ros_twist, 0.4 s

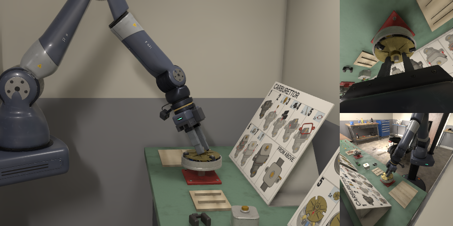R 484 -299 912, 23 -41 -88, 87 49 0, 33. Camera -357 -1246 1276, 59 78 -20, 80 -60 2

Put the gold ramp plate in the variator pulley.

twist: {linear: {x: 0.002, y: 0.002, z: 0.011}, angular: {x: 0.00, y: 0.00, z: 0.00}}
gripper: {position: 0.043}
